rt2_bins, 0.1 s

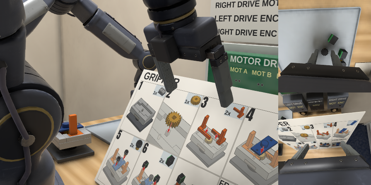R 352 -241 272, 42 0 -91, -1 -100 0, 110. L 580 166 42, 0 0 -100, -13 -99 0, 43. Base. Camera -29 -571 379, 61 76 -22, 79 -62 1

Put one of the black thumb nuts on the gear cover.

0 128 128 128 128 128 128 0 128 128 125 128 128 128 173 128 128 128
